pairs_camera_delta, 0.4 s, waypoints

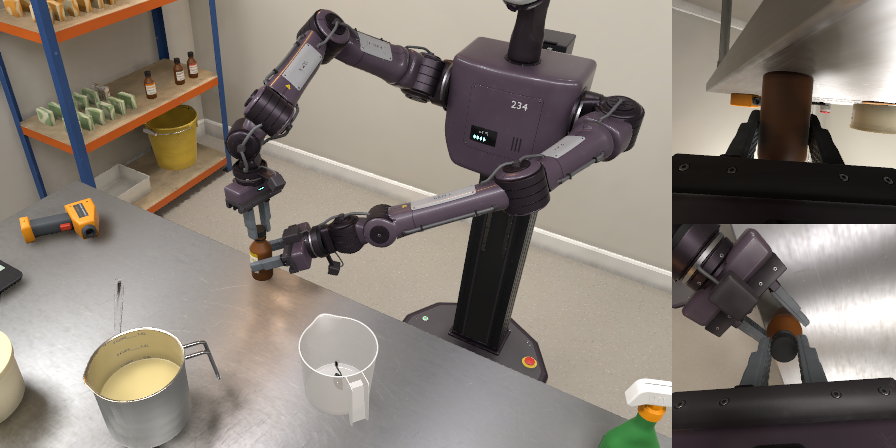R -162 11 1277, 6 84 55, -67 44 -60, 26. L -169 74 1325, -93 25 27, -7 60 -80, 46. Camera 1804, 1 -80 -60

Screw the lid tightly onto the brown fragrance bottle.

R: position x=+0 y=+1 z=+1 rotation rx=+0.0 ry=-0.1 rz=+0.0 grip=-26 | L: position x=+0 y=+0 z=+0 grip=-10
